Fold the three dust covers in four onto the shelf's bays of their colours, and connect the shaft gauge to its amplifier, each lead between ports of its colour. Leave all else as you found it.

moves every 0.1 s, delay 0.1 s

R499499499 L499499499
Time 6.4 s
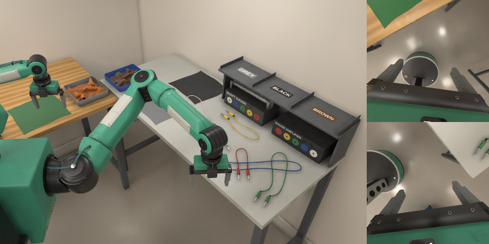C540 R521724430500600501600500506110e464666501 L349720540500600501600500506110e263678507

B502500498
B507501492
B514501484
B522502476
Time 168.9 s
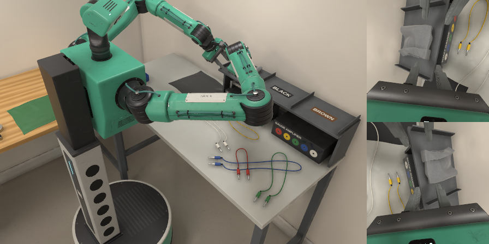C540 R568695577528579555563442552035e557655454 L552696599559579517437558448035e447634645

R503477497487502508500 L484478521496497514500
R504476499486502508505 L484477523495497515506e493494503
R504477499486503507500 L484477522495498515500e496495501
R503479498487503507503 L485478521496498514500e498497500
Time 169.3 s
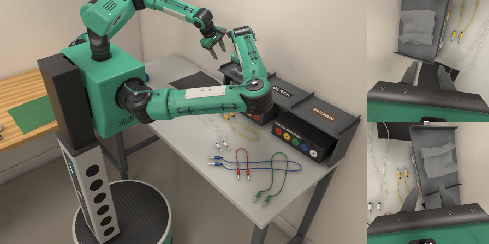C540 R570686576520590539570459558047e558648461 L546687607542590513429541443048e443631647

R502483498490502505500 L488484516497498511500e500499499
R502488499493501503500 L492488510498498507500
L495494504
L497497502500500501503
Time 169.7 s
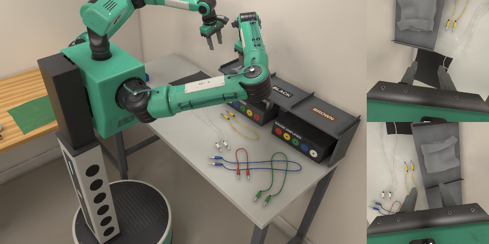C540 R571679575514596524574474561050e557642469 L541680614526596509425526439048e442630647

R498499500500500500500
hold
L499500500
R498499500
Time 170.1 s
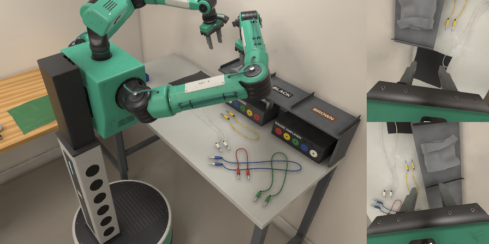C540 R571679575514596523575474561050e557642470 L541680614525596509425526439051e441630647

hold
hold
hold
R493500504499500500500 L493500505499500500500
R487501509497500500500 L486501511499500501500
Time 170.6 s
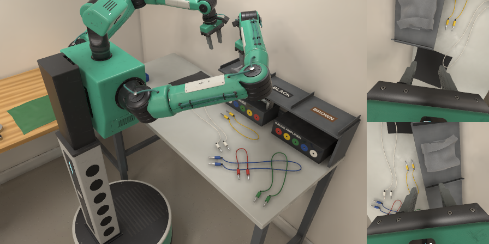C540 R571679575514596523575474561050e557642470 L541680614525596509425526439051e442630647

R477503516494500500500 L477502520498500503500
R470504521492501500500e498488534 L470503527497500504500e477506519
R465505524491501500500e496487540 L465505532496500504500e472507522
R463504525491501501500e494488543 L462505533496500505500e470509523
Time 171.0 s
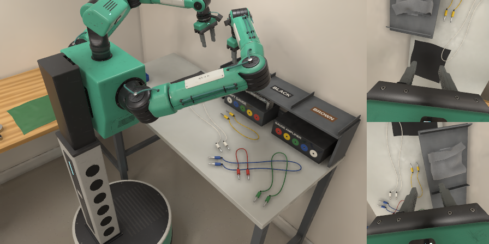C540 R562681582514598514575480563050e557639479 L531681623521598506424520438051e434631653

R463505525491501501500e493491545 L462505532496500505500e470510521
R463506525491501501500e491492548 L463505532496500505500e469510520
R463506525490500500500e489494548 L463505532496500505500e470511518
R463505524490500500500e486495548 L463505532496500505500e471511516
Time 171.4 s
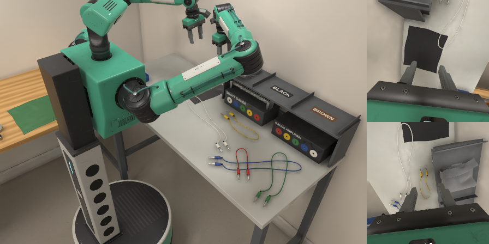C540 R547684592513599501576489564050e554634497 L516684637515599500423511437051e420635663

R464506524491501500500e484497547 L464506532496500505500e472512514
R466508524492501500500e483499546 L466507531496500505500e473512513
R472514523492501500500e484504544 L472514527496500504500e478514511
R479523521492501499500 L480523523497501502500
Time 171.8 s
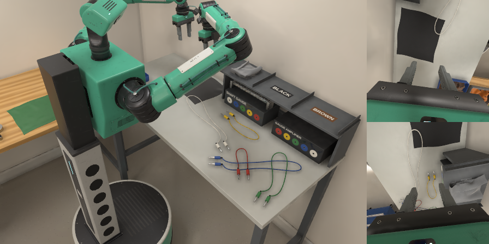C540 R532687603514598487577498564050e547632516 L501687651508599494423502437051e406639669

R488532520493501497500 L489532519497501500500
R494539519494501496500 L495539516497501498500
R497542518495501495500e487521535 L498542514497501497500e493524508
R497543518495501495500e485522535 L498542513497501497500e494523506
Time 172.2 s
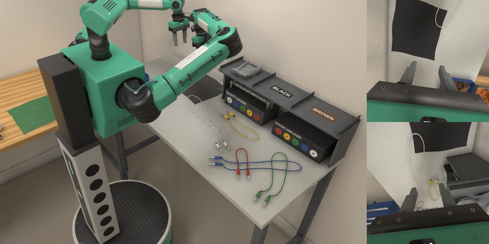C540 R527702612517596476578501562050e541637532 L496702659509599489422500438051e399648674

R497541518495502495500e483525535 L498541513497501497500e496523506
R497542517495502496500e482529535 L498543514497502497500e497525506
R498540517495501496500e481529532 L499541514497502497500e498523504
R498538516495501496500e479529532 L499538512497501498500e499521502
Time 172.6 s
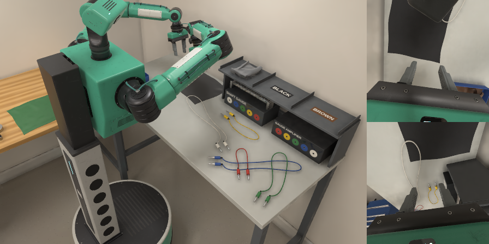C540 R526720620523592468580501560050e535647546 L496721666512598484420500440051e396657676

R498528511496500496500 L499528508497500498500
R498518507498500497500 L498518505
R499508502 L499507501500500499500
L500501499
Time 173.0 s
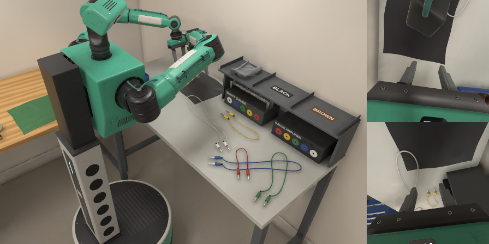C540 R526731626527589463580501560050e528656556 L495732670514597480420499440051e395664677

hold
hold
hold
hold
R500499498 L500498498
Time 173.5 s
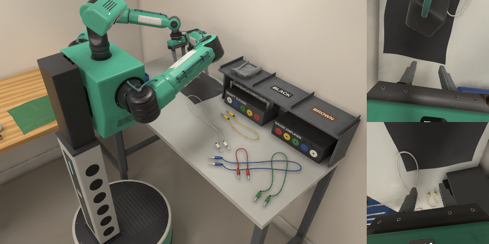C540 R526731626527589463580500560050e528657556 L495732670514597480420500440051e395665677

R501499497 L501498497
hold
hold
hold
R502503499 L501503499
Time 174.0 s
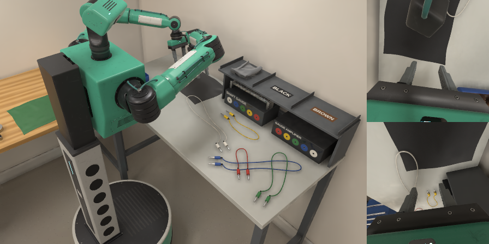C540 R526731625527589464580500560050e528657556 L496732669514597480420500440051e395665677

R504508499 L504508500
R508515499 L508515501
R511521500 L511522501
R513525501 L513525501e517513498
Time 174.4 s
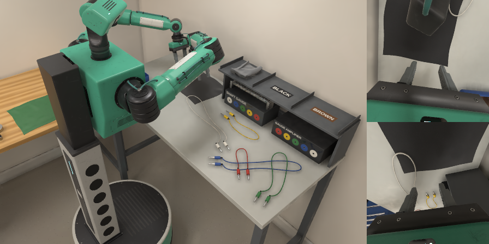C540 R528735626527589464580500560050e528659556 L497736670514597480420500440051e397667677

R513527501 L513526502e519512497
R513527501 L513527502e519514497
R513527500 L512527502e519516496
R513524501e498514503 L512524502e519514496
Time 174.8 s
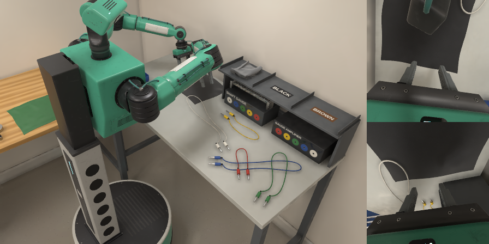C540 R534747627526589463580501560050e528667558 L503749671514597480420499440051e404672676

R511524500e497509504 L510524501e517515495
R508519501e493520506 L508519500e513514496
R504516500 L505516500e511511496
R501513499 L502512500e508508498
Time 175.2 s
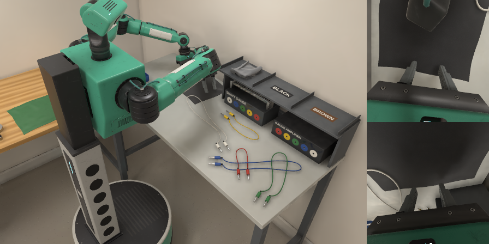C540 R538757628526589463580501560050e526673560 L507758673514597480420500440051e410677675

R501509498 L500509498e506505498
R499511498 L499510498500500500500
R501505499 L501506499
R499507498 L499507499
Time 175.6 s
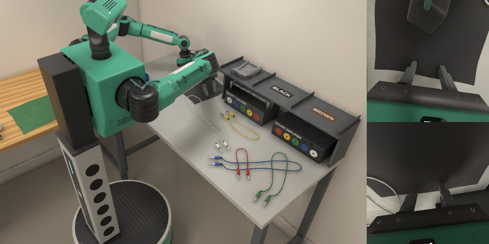C540 R539761628526589464580500560050e525677560 L508763673514597480420500441051e411679674

R499505498 L500503499
R500506498
L500503499500500500497
hold
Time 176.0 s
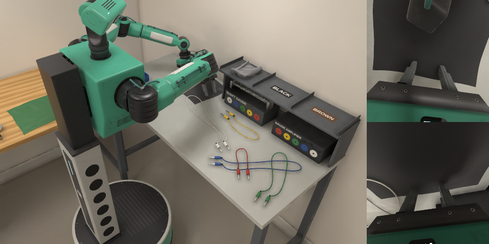C540 R539762628527589464580499560050e524678561 L508764673515597481420501441051e412680674

hold
L499503499
hold
hold
R499505498500500501494 L499503499500500501495
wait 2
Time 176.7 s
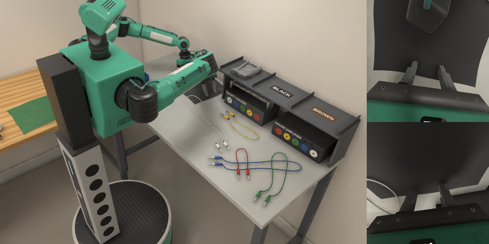C540 R539762628527589464580499559045e524679561 L508764673515597481420501440044e412680674

hold
R499505497499500501493 L499503499499500501494
hold
hold
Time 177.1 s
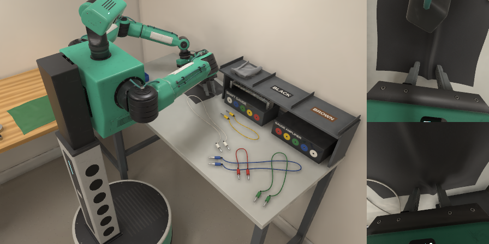C540 R539762628527589464580499559038e524679561 L508764673515597480420500440038e412680674

hold
R499504497500500501494 L499503499500500501494
hold
hold
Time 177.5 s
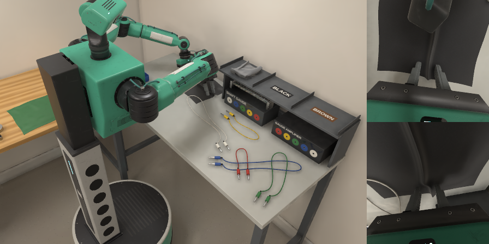C540 R539762628528589464580499559032e524678561 L508764673515597480420500440032e412681674

hold
R499504498500500501494 L499503498500500501494
hold
hold
hold
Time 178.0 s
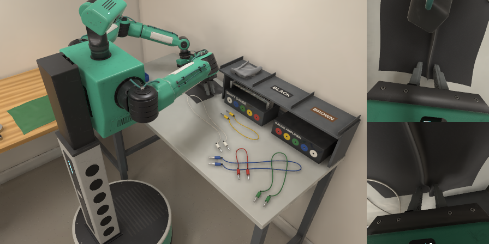C540 R539762628527589464580499559026e524678561 L508764673515597481420500440026e412680674

R499503497499500501494 L499503498500500500494
hold
hold
hold
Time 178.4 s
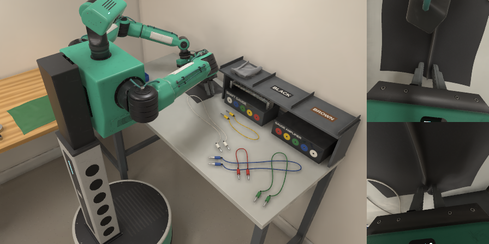C540 R539762628527589463580500559020e524679561 L508764673515597481420501440020e412680674

R499503498500500501493 L499502499499500501494
hold
hold
hold
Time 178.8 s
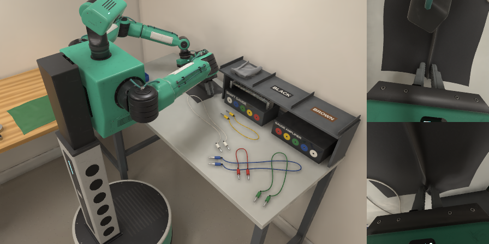C540 R539762628527589463581500559013e524679561 L508764673515597480420500440014e412681674

R499502497500500500493 L499502498500500501493
R499502497500500500493 L499502498500500501493
R500503498
L499502499
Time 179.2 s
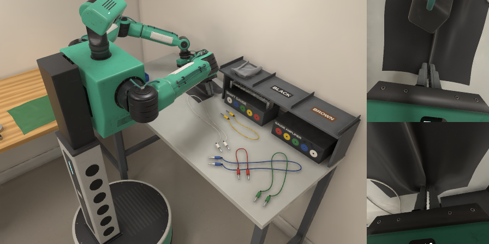C540 R539762628527589463580500559007e524678561 L508764673515597480420500440005e412680674

L499502499500501500495
hold
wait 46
R499500498 L499499499
R499495498 L499494499
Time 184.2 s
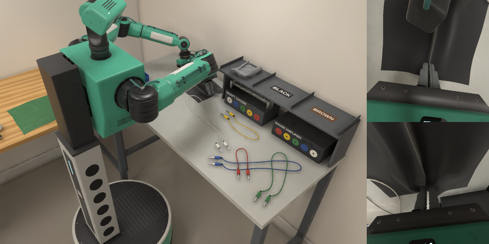C540 R539762628527589463581500559006e524679561 L508764673515597480419500441002e412681674

R499488499 L499486500
R498482499501500501495 L498479500
R498476499 L497475500
R498475500500500500500 L497474500501500500500e498487501
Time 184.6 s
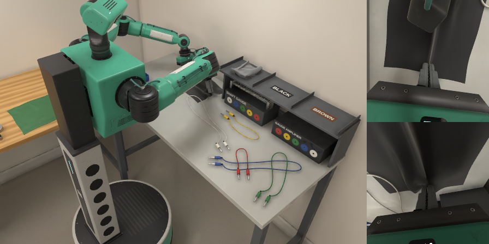C540 R538758628527589464580500559002e525676560 L507759673515597480419500441002e410679675

R498476501500500499500 L498475502501500499500
R498476502501500498500 L498476503501500499500
R498475502 L498475502501500499500
R498475502501500498500 L498475502501500499500
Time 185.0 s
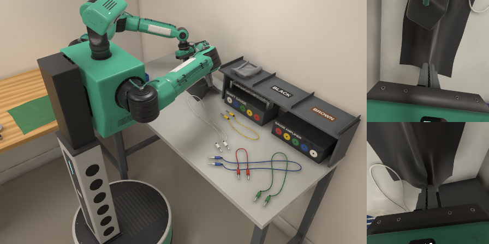C540 R538748629528589464580499559002e526670559 L506749674516597481419501441002e407673676

R498476503502500498500e495485502 L497475503502500498500
R498477505503500498500 L496477505502500497500e493488501
R496479509504499498500 L495480509503499496500e489489501
R494483513505499497500 L494483513503499496500
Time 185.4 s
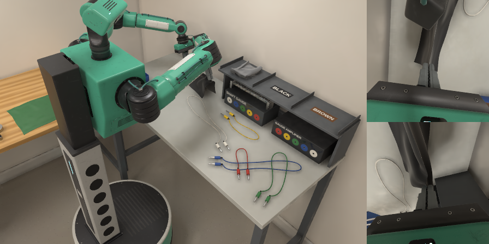C540 R537738631530589467580495559002e525663559 L505739676519597483420505441002e404669676

R494486517507498496500 L492486516504499495500
R494488520508498496500 L491487518505499494500
R493489520509498496500 L490489519505498493500
R493489521509498496500 L491489519505498493500
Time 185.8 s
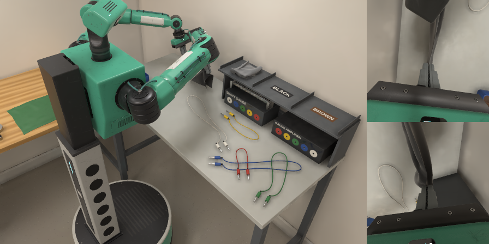C540 R534732639535590475578486560002e523660561 L502733683526596489421514440002e396666677

R494492521509498496500e489497507 L492492519506499493500
R495495522510497496500 L493495520506499493500
R495499522511497496500 L493499521506498493500
R496502520510497496500 L494502520506498493500
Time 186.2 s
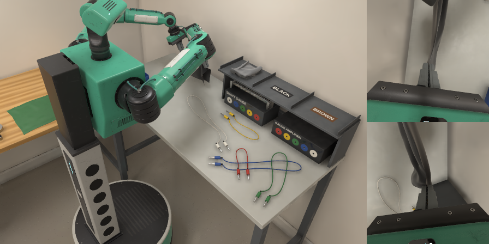C540 R532729648541591489575474560002e519658563 L499730692536593497425527440002e388666678

R497502516508498497500 L496501515505499494500
R498500510506499498500 L497500509503500496500
hold
R500499499
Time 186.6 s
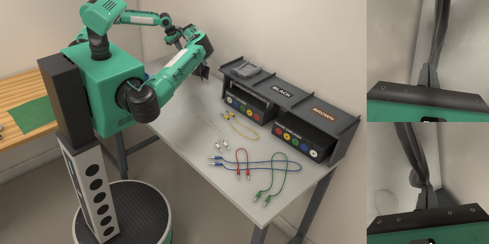C540 R530730656544590501572464559002e517659565 L497731699543590503428537441002e382668678

L500499498
L500499499
hold
hold
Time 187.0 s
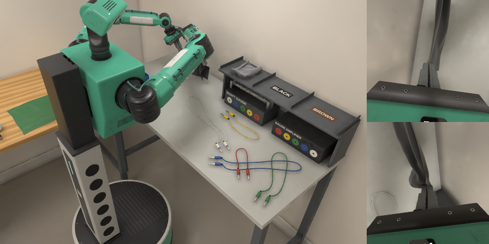C540 R530730656545589501572463559002e517659564 L497731700543590504428537441002e382668678

hold
hold
hold
hold
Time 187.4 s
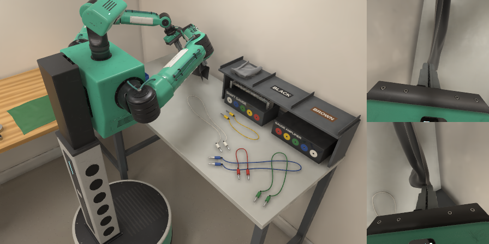C540 R530730656545589501572463559002e517659565 L497731700543590504428537441002e382668678

hold
hold
hold
R498501497 L498501497
R495503495500500499500 L496503494
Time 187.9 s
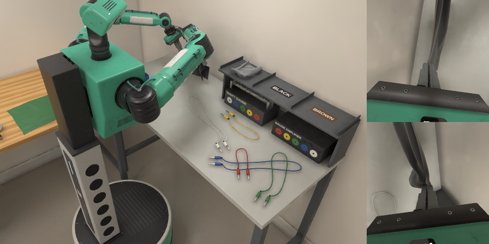C540 R530730656545589501572463559002e517659565 L497731700543590504428537441002e382668678

R492507491499500499500 L492507491
R489510489499500499500 L489510489
R488513487499501499500e499502501 L487513488
R487514487498501499500 L487514487
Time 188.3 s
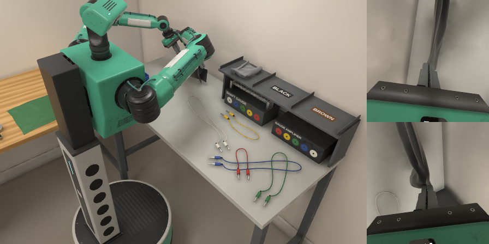C540 R526734653546589500572463559002e518659564 L493735696543590504428537441002e379669678

R487514487498501499500 L487514487e493503500
R487515487498501499500e501513502 L487515488e493502500
R487515487498501499500e503518500 L488515487
R487517487497501500500e501519501 L488515488500500501500
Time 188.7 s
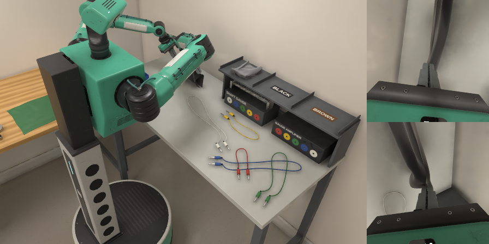C540 R522739649547588498572463559002e518659564 L488741692543590504428537441002e374670678

R489514488497501499500 L488514488499500501500
R487515488 L488515487
R487516488498501499500 L487515487
R488515487498501499500 L487515488500500501500
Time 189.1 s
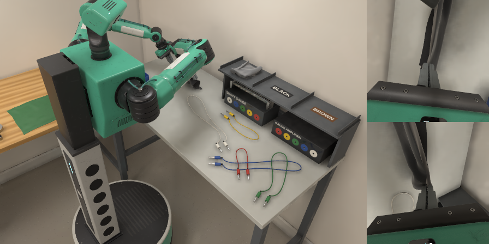C540 R516747644548587494572465559002e519665564 L483749687543590503428536441002e371673677

R488515487497501499500e498515502 L488516488
R488516487497501499500e500519500 L489515488499500501500
R487515487e500518501 L488514488
R487514487498501500500 L487513487
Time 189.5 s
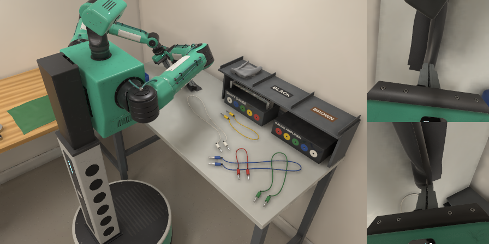C540 R511754639549586490573466560002e519670565 L478756682541591502427534440002e367675677

R486511487498501500500 L486512486500500501500
R487509487498500500500 L487509487
R490507489498500500500 L490507490499500501500e499498500
R494505492e498504502 L494504492e500499500
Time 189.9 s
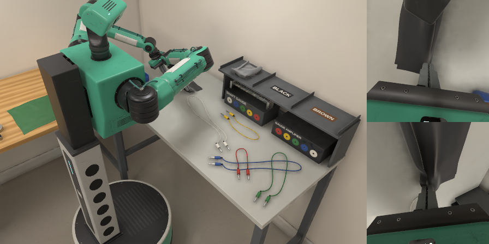C540 R506759634549586487573467560002e519674565 L472761677540591502427533440002e364677676

R497502496 L497501496
hold
hold
hold
R500499498500500500522 L500498498500500500522
